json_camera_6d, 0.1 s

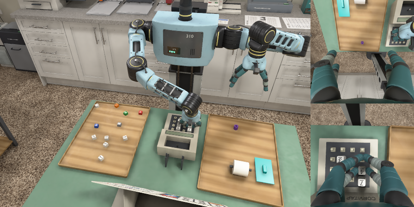R 173 90 1189, 11 41 90, 98 11 -17, 0, tips 19 -4 131, 19 8 131, -19 15 131, -19 -17 131. L 381 -81 998, 4 75 66, -97 -13 20, 112, tips 19 66 131, 19 -66 131, -19 -66 131, -19 66 131. Base. Camera 909, -4 -75 -66
{"right": {"position": [0.173, 0.090, 1.189], "rotation": [0.168, -0.906, 0.389, 0.979, 0.107, -0.173], "gripper": 0.000, "thumb": [0.019, -0.004, 0.131], "index": [0.019, 0.008, 0.131], "middle": [-0.019, 0.015, 0.131], "ring": [-0.019, -0.017, 0.131]}, "left": {"position": [0.381, -0.081, 0.998], "rotation": [-0.240, 0.647, -0.724, -0.970, -0.131, 0.204], "gripper": 0.112, "thumb": [0.019, 0.066, 0.131], "index": [0.019, -0.066, 0.131], "middle": [-0.019, -0.066, 0.131], "ring": [-0.019, 0.066, 0.131]}, "base": [0.000, 0.000, 0.000]}

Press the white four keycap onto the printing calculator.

{"right": {"position": [0.173, 0.086, 1.186], "rotation": [0.166, -0.906, 0.388, 0.979, 0.105, -0.173], "gripper": 0.000, "thumb": [0.019, 0.000, 0.129], "index": [0.019, 0.003, 0.129], "middle": [-0.019, 0.011, 0.130], "ring": [-0.019, -0.011, 0.129]}, "left": {"position": [0.381, -0.081, 0.998], "rotation": [-0.239, 0.647, -0.724, -0.970, -0.131, 0.204], "gripper": 0.112, "thumb": [0.019, 0.066, 0.131], "index": [0.019, -0.066, 0.131], "middle": [-0.019, -0.066, 0.131], "ring": [-0.019, 0.066, 0.131]}, "base": [0.000, 0.000, 0.000]}
